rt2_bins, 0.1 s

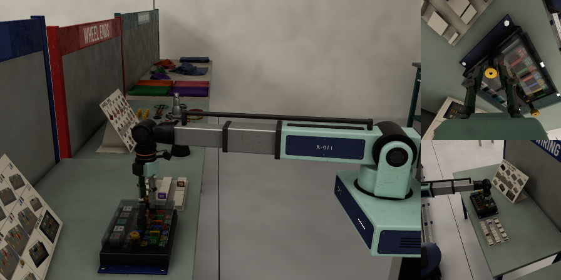R 769 -140 955, 0 0 -100, -77 63 0, 35. Base. Camera 556 1092 1578, 0 -95 -32, -100 -1 2

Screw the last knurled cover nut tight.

0 128 128 128 128 128 165 163 128 128 128
